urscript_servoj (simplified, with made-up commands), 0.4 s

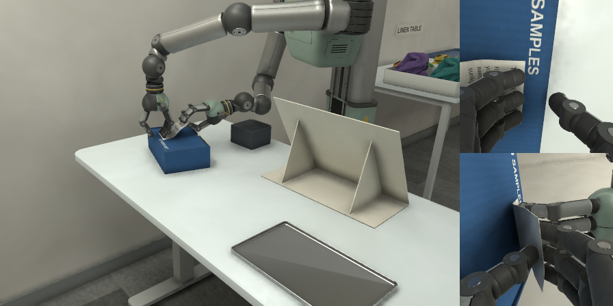R joints 9 16 -68 105 63 -27 5, 549 -18 877, 97 7 -22, 22 -1 97, 0, tips 0 -6 144, 23 10 146, 0 7 147, -23 9 145. L joints 91 -13 -132 37 -62 32 -27, 655 -6 849, 0 0 -100, 100 8 0, 23, tips 0 21 145, 23 -19 146, 0 -20 146, -23 -20 146. Torso joints 744. Base. Camera 837 1413 1361, -28 -88 -38, -95 30 2
right: servoj([0.1643, 0.2809, -1.1924, 1.8302, 1.1035, -0.4770, 0.0923])
right: rq_move(255)
right: set_thumb([0.000, -0.006, 0.144])
right: set_index([0.023, 0.010, 0.146])
right: set_middle([0.000, 0.007, 0.147])
right: set_ring([-0.023, 0.009, 0.145])
left: servoj([1.5831, -0.2300, -2.2954, 0.6494, -1.0818, 0.5659, -0.4669])
left: rq_move(208)
left: set_thumb([0.000, 0.021, 0.145])
left: set_index([0.023, -0.019, 0.146])
left: set_middle([0.000, -0.020, 0.146])
left: set_ring([-0.023, -0.020, 0.146])
set_torso([0.744])
set_base([0.000, 0.000, 0.0000])

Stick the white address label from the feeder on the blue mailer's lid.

right: servoj([0.1663, 0.2802, -1.1900, 1.8324, 1.1022, -0.4804, 0.0901])
right: set_thumb([0.000, -0.007, 0.144])
right: set_middle([0.000, 0.008, 0.147])
right: set_ring([-0.023, 0.010, 0.146])
left: servoj([1.5779, -0.2266, -2.2928, 0.6516, -1.0755, 0.5585, -0.4653])
left: rq_move(204)
left: set_thumb([0.000, 0.022, 0.145])
left: set_index([0.023, -0.021, 0.147])
left: set_middle([0.000, -0.021, 0.147])
left: set_ring([-0.023, -0.020, 0.147])
set_base([0.000, 0.000, 0.0001])
